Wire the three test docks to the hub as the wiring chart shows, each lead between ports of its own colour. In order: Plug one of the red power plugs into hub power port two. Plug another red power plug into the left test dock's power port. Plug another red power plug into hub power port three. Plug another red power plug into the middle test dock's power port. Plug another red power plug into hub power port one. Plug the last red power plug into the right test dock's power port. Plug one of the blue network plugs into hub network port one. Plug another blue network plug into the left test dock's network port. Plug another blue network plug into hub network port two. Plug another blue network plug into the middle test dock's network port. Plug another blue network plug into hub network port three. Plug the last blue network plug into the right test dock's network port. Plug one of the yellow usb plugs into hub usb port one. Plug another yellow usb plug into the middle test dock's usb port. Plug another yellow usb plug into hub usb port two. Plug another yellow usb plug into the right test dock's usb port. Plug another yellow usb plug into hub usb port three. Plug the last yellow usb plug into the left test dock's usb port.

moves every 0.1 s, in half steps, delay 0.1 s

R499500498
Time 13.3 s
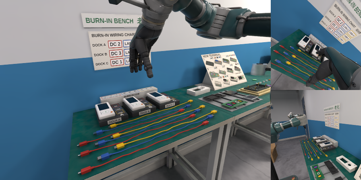C518 R504516349500600500459500591096t515488623i521606624m504606625r487607622l472604602e575482380

B503503505
B512510517
B524521535
B535531551
B542538563
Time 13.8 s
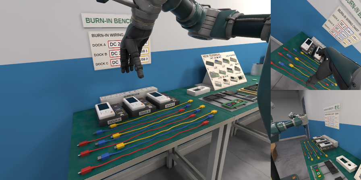C518 R493515348499600500453500588096t515488623i521606624m504606625r487607622l472604602e566482383

B546542568
R503498497 B546542568
B542539562
B534532552
B524523538
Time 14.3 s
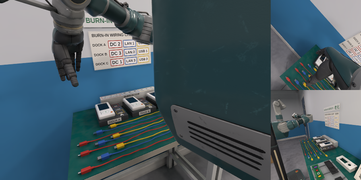C518 R449516336500600500434500575096t515488623i521606624m504606625r487607622l472604602e513482387

B513511521
hold
hold
hold
hold
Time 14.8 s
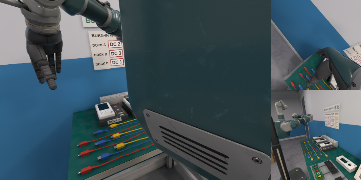C518 R441515331500600500430500572096t515488623i521606624m504606625r487607622l472604602e497481385

hold
hold
hold
hold
R501500497
hold
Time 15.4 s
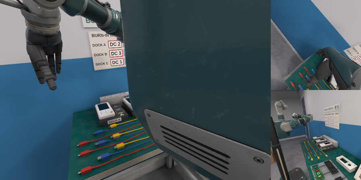C518 R441516331500600500430500572096t515488623i521606624m504606625r487607622l472604602e497482385

Re501498502
Re501494502
Re500492504
R501502497e500490504
Re500488504
Re500488504
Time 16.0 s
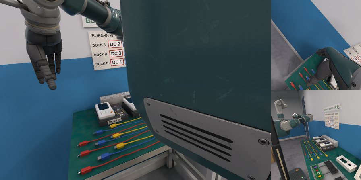C518 R440516331500600500430500572096t515488623i521606624m504606625r487607622l472604602e497480386

Re500484504
Re500482504
Re502480506
Re499482503
Re499484503
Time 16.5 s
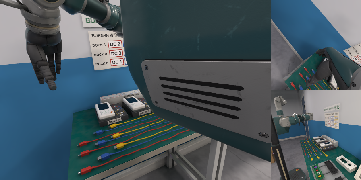C518 R440516331500600500430500572096t515488623i521606624m504606625r487607622l472604602e497475386

Re499480503
Re501480504
Re501480504
Re501480502
Re501478502
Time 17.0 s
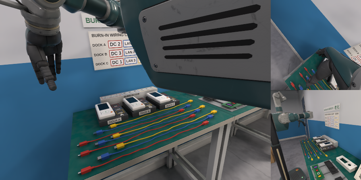C518 R440516331500600500430500572096t515488623i521606624m504606625r487607622l472604602e497470387

Re501480504
Re501488502
Re502496499
Re503488501
R501496497
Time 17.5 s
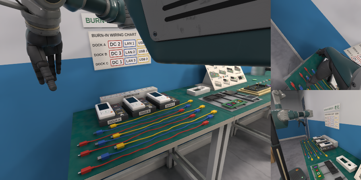C518 R440516331500600500430500572096t515488623i521606624m504606625r487607622l472604602e497467387

hold
hold
hold
hold
hold
Rm500498500
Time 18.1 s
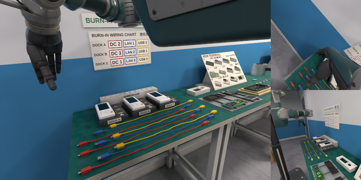C518 R441516331500600500430500572096t515488623i521606624m504606625r487607622l472604602e497465387

Ri498500500m500481499r500489501l500498501
Ri496500500m500456485r500458494l502476507
Ri495500500m502445462r502437467l506446496
Rm502459456r503449447l507439468
Ri498500500m502482469r502477457l505461455
Rl501489465
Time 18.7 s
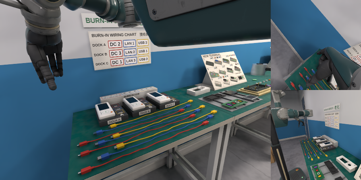C518 R441516331500600500430500572073t515488623i516605624m505548591r489543591l477550598e497465387

Rm500499494r500500496l500501484
Ri500499500m500500495r500501495
R505506502498494501500t500501500i500499500l501500497
R514518508497484503500t500508502i500493502m500500498r500500496l501500497
R529540519492472501500t500502500i500493501r500500499l500500499
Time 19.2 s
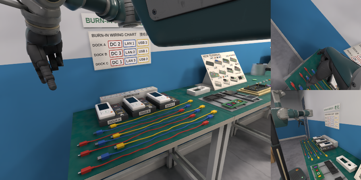C518 R441516331500600499429500571070t515488623i516604624m506543574r490540567l479539561e497465387

R539562530487460494500t500506501i500491501
R546578536484456485500t500509500i500489500
R545582534481454477500t500514501i500488500m500500501e586528551
R546578532482456470500t500512500i500488500
R548568535485456465500t500512500i500488500
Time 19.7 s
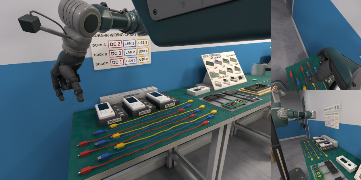C518 R450532339510599489411514543050t515501625i516589626m506543574r490540566l478539560e516472401

R554558539486456463500t500511500i500488500
R558550544488454464500t500511500i500488500
R565540546491452465500t500510500i500489500
R569530546492450467500t500509500i500495500
R574522547492450469500t500510500i500495500
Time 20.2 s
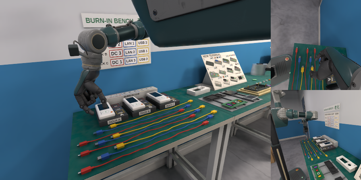C518 R466546349545589489411546503024t515518625i516570626m506543575r490540566l478539560e528474406

R578518547491448471500t500501499i500496499m500500499e532494511
R581512548489446476500t500506498i500489497m500500498r500500498l501500498e539490513
R582506552486446480500t500504500i499499500m500501500r501500500l501500500
R587502553483444483500t500505500i500498500m500501500r500500499
R588500552480444486500t501509498i501494498m500500498r500501498l500501498
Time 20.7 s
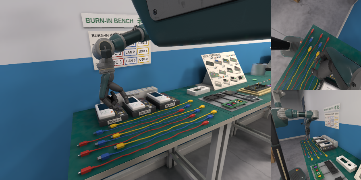C518 R487550363565576507432562461010t515527624i516561624m506543573r490540565l479539559e538472409

R588500552476442488500t500499500i500501500m500500501r500500501l500500501
R587500554472442487500t499498501i499504501m500500501l500500501
R587504553467442487500e555500505
R583508550465444488500e546500502
R581514550463444486500e534504500
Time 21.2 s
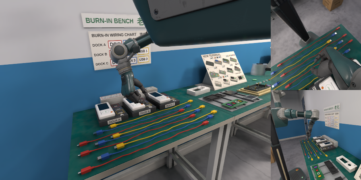C518 R510550378565572524468554422010t515529624i515564625m506544574r490540566l479539560e554473412

R580518553461444483500
R580524553462444480500
R577532550464446479500
R574544547466448479500
R571554546470452477500
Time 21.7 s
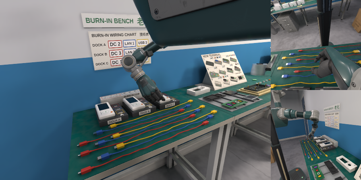C518 R530556391562572530517524405010t515528625i515564625m506544574r490540566l479539560e561476411

R563562540476464481500
R553564531480480488500e489530494
R541554523487492494500
R527542515
R517526506
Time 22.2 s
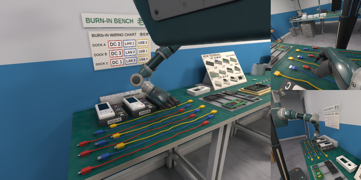C518 R545571401564571531543500410010t515528625i515564625m506544574r490540566l479539560e559483410

R509512501
R504504499
hold
hold
hold
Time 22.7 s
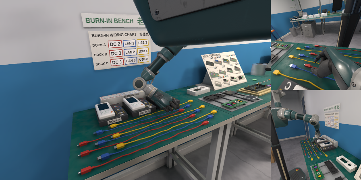C518 R548575403563571531544500410010t515528625i515564625m506544574r490540566l479539560e559485409

hold
R499498496
R500496494
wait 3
R518508502
R533516507
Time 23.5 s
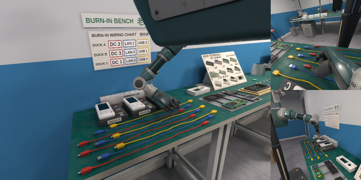C518 R548574402563571531544500410010t515528625i515564625m506544574r490540566l479539560e560485409

R540524508501498497500
R534526511
R524526508
R513524506t500504500i500498500
R504516500t500504499
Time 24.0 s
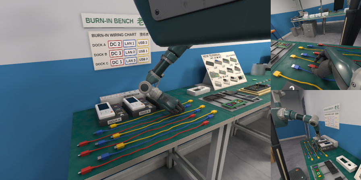C518 R556580405564570532544500410010t515528625i515564625m506544574r490540566l479539560e563487408

R502508499t501508498i501494498m500500498r500500498l500500498
Rt499501500i500499500m500499500r499500500l500500499
Rt499505499i500497499r500500499
Rt499508498i501494499m500500498r500500498l500500498
Rt499509498i501492498m500500497r500500497l501500497
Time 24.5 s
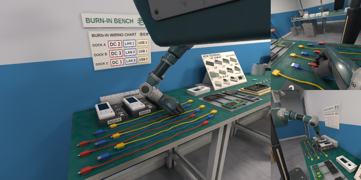C518 R556582405564570532545500411004t517533624i516561625m506543574r490540566l479539559e562488408

Rt499510497i501491497m500500497r500500497
R501502497500502500500t499511497i501491497m500500497r500500497l501501498
Rm500500497r500500497l500500498
Rm500500497r500500497l500500498
Rm500500497r500500497l500500498
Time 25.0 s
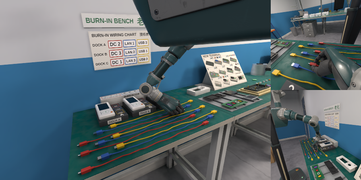C518 R556582405564571531544500410000t517535624i516558624m506543569r490540561l479540555e562488408

Rm500500497r500501497l500501498
hold
Rm500500497l500501498
R500490496r499501499
R498470494
R489438494504502505500t500508498i501492498m500501499r500501499l500501499e521458511
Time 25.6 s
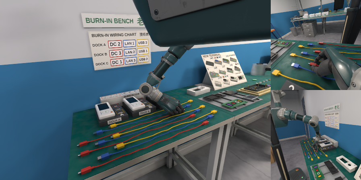C518 R556582405564570531544500410000t516536624i516558624m507544564r490541557l478541552e563488408

R477408490509506512500t501504499i501496499r500501499
R466392494514516525500t501503499i501497499m500501500r500501500l500500501
R459390505517530539500t501505499i501495499m500500501
R454398515522540545500t501506498i501494498
R451408519527544548500t501508498i501493498l501500500
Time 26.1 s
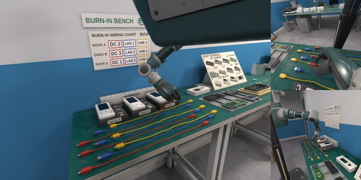C518 R550560405555578531533514407001t516535624i516559625m507545563r490542557l478541552e576474409

R445424519531546546500t501509497i501491497m500501499r500501499
R436440518534546543500t501510497i501490497l500500499
R427454522535548540500i501490496e532478488
R421464524534548538500t501511496i502489496e519480493
R416472526531548535500
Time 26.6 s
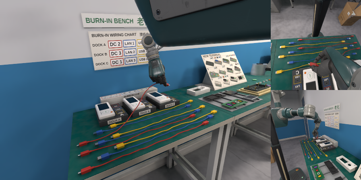C518 R534543411535586536484544412001t516536624i516558625m507545563r490543556l478541551e592464405

R413480525527546532500
R408488529524544534500
R405492532521542533500
R404498530517540534500
R400502525516536537500
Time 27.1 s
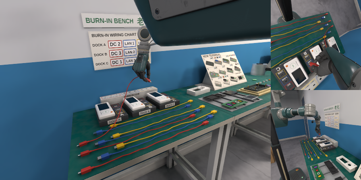C518 R511538419526586544438550439001t516536624i517558625m507545563r490543556l478541551e589463406

R400506525514532537500
R400506530515528539500e457510512
R403508533517526539500
R405508532519522540500
R406514529521518539500
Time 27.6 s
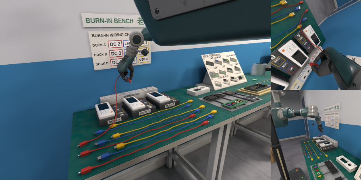C518 R485539428512586549411531466001t516536624i517558625m507545563r490543556l478541551e578466410

R407520527525516538500t502511497
R409530524526514535500
R414542522529514530500t500511497
R434552519524508523500
R460556509515500518500
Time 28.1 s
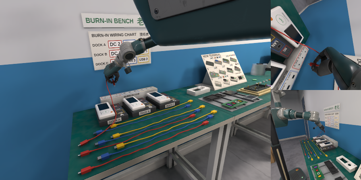C518 R461544436495576565401507484001t516536624i517558625m507545563r490543556l478541551e565479410

R484554504509496512500
R499548498
R501532497503498501500t501510497i501491497
R500518496t501506498i500495499
Rt501504499i500496499m500499501r500500501l501500501
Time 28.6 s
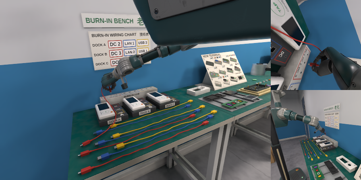C518 R456556438488570570401499484001t515536624i517558625m507545563r490543556l478541551e562490407

Rm500499502r500499501
Rt501505499r500499502l501500502
Rm500500502
hold
hold
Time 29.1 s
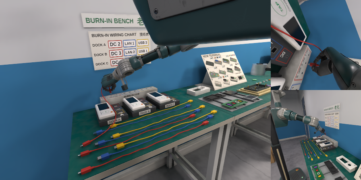C518 R456557438488570570401499484001t515536624i516559625m507544565r490542558l479541553e562491407

R500506500496500506500
R501510502490500512500
R503514501490500512500
R502512499495500508500
R501512497
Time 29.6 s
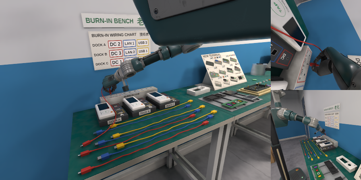C518 R456559438483573566402492484001t515536624i516559625m507544565r490542558l479541553e563493406

R499512496
R499510496
Rt501506498i501493498
R501502497t501505499i500495499
Ri501494498
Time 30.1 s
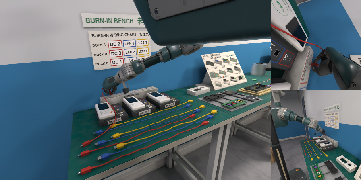C518 R455561438482573566402491484001t514536624i516559625m507544565r490542558l479541553e563495405

Rt502506498
Rt502507498i501493498
Rt502509497i501491497m500500499r500500499l500500499
Rt502513496i502487496
R503504497t503522491i504478491
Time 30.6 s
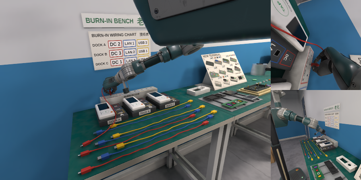C518 R456561438482573566402491484000t514536624i516559625m507544565r490542558l478541553e564495405

R507510495501500502500t505530485i506470485m500500499
R509514495499500503500r499501499l500500499
R510518498499500503500m500501499
R509520501499500503500r500501499
R509522501499500503500m500500499e505508496
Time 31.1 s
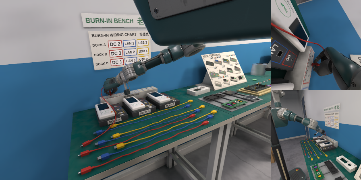C518 R456563437480573566402488484000t512539623i516559625m507545564r490543557l478541551e565497404

R507520502e501508497
Re501506497
hold
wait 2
R502506499t507525489i506472486r500500499
R499498498t506521492i504475490
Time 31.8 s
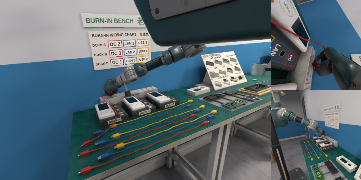C518 R457564437479572566402486483000t511540622i516559625m507545563r490543556l478541551e565498404

R499496498t505514495i503482493m500500502r500499501l500500501
R500492496t504501499i500495498m499499507r500498506l501498505
R506478483t503492501i499504500
R510458470501498502500t503492501i500505500r500498508l501498506
R516428458495488510500t501492501i499505500m500500502
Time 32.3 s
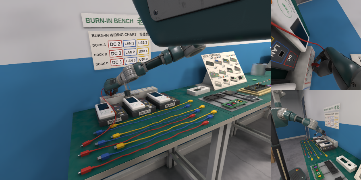C518 R457563437480573565402487484001t514536623i516560625m506544569r490541561l479539555e566497404

R519412450488478520500t500496501i499503500m500500502r500499503l500500503
R516420436475476529500m500500502r500500501
R508442420462478534500m500500502
R502466409452484538500m500500502
R499482408451488540500m500500502
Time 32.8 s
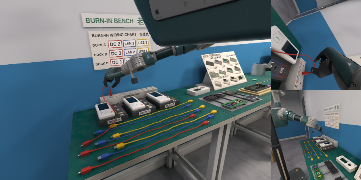C518 R460545422457576549410466473010t515529625i515565625m506544572r490540566l479539559e580490404

R501494408450496538500m500500502
R499498408453504535500
R498500406452514527500
R498502405451522517500
R498504405448528505500
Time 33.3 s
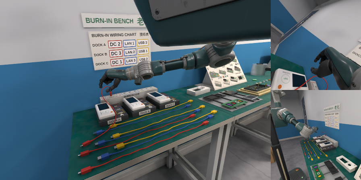C518 R458542398433572517426433495010t515529625i515565625m506543574r490540566l479539559e589512388

R497510407447532497500e495578410
R497516413444534487500e484566418
R497526420441532480500
R497540426438530477500
R498556432436528478500
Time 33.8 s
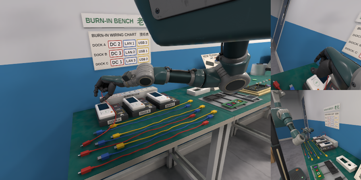C518 R458546375439579497429447546010t515529625i515565625m506544574r490540566l479539559e587531366

R494570440438524479500
R488580447446518478500
R480578458462508478500
R475570469475502480500
R478554481489500487500
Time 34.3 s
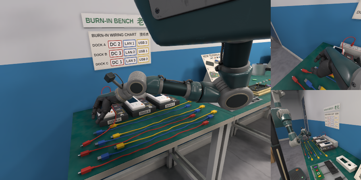C518 R456564359452581467434491575010t515529625i515565625m506544574r490540566l479539559e578540352

R484538485496500495500
R492520490
hold
hold
hold
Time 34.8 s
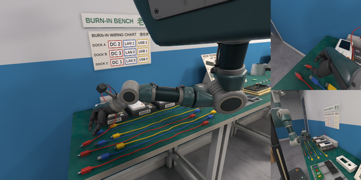C518 R453573356456582463434499575010t515529625i515565625m506544574r490540566l479539559e573542350

hold
R490512491e491502504
R481526484e481504496
R478534481e480508486
R482534481499498498500e483508483
R488530485e486506486
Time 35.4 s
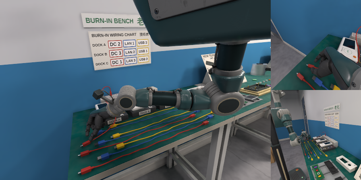C518 R449578354456582463434499575010t515529625i515565625m506544574r490540566l479539559e570543349

R492526490502500499500e492502490
R495516493e498502494
Re499500498
hold
R499504498500500500500
Rt499503500i500497500
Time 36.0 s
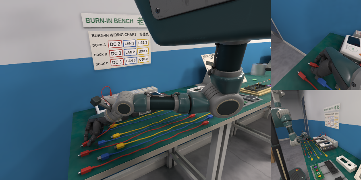C518 R448582352457582463433499574010t516529625i515565625m506544574r490540566l479539559e568543347

Rt499506500i500495500
Ri500495500
Rt499507499i501495500
Rt499509499i501495500
Ri501495500
R499504498t498506499i500496500
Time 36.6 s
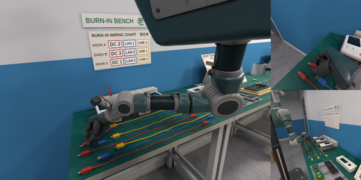C518 R448582352457582462433499574003t516532625i516558626m506544574r490540566l479539559e568543348

Rt499507497i500495498m500500499
Rt499512496i501490496m500500497r500500498l500500498
Rt500516494i502487494r500500497l501500497
Ri502488495m500500497
Rt500516495m500500497r500500497l501501497
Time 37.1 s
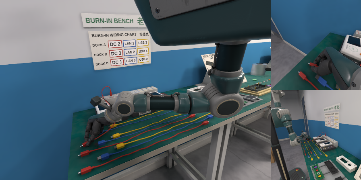C518 R448582352457582462433499574001t517534625i516556625m506544572r490540564l479539557e568543347

Rm500500497r500500497
Rm500500497l500500498
Rm500500497r500500497l500500498
hold
Rm500500497r500501497l500501498
R500500500t500517494i503486495m500500497l500501498
R505482502t500519493i503484494
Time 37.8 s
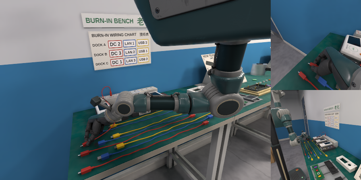C518 R448582352457582462433499574001t517534625i516556625m506544566r491540558l479540553e568543347

R508458505t500520493m500501498r499501499l500501499
R516422513510498503500t501513496i501487495m500501498l500501499
R519396521519494504500t501508498i500491497r499501499
R516388526531484503500t502509498i501490497r500502499
R509398529542476499500t502512497i502489496
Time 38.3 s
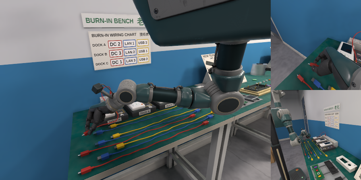C518 R451568355456584467432493573001t515535624i516557626m506545563r490541557l478542551e571542351

R507416534551472498500t502514495i502487495
R507430540553470499500t502516494i502485494
R510446550554470501500t502510497i502491497
R513458561556470500500t501509497i501492497e521446584
R515472567557468498500t501510497i501491497
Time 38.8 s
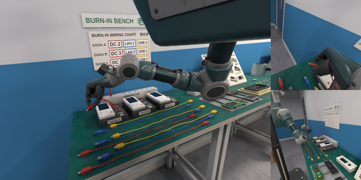C518 R453548367461592496418468547001t516535624i516557626m506545563r490543556l478542551e571534369

R515482573556468496500t501509498i501491497
R516492575557470491500i502490497
R517498577556470489500t501510497
R516502582556470489500t501509497i502491497
R517506583555472487500t501510497i501490497
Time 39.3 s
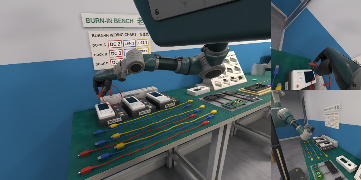C518 R457543387463588531408460503001t516535625i516557626m506545563r490543556l478542551e578519387

R518512581554474486500
R519516576554474486500t501509498i501491497m500500501
R517528573553474486500
R516540569551476487500
R515554563545478489500t501510497i502490497
